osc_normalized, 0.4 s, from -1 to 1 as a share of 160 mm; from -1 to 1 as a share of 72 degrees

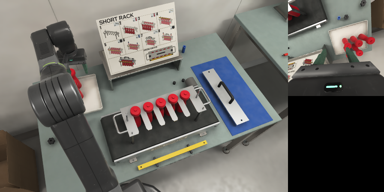R 674 -103 319, -1 0 -100, 40 92 -1, 64. Base. Camera 40 -63 1082, 42 -26 -87, -51 -86 1

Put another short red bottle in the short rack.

[0.313, 0.175, -0.187, -0.002, 0.001, 0.164, -0.16, 0.000, 0.000, 0.000]
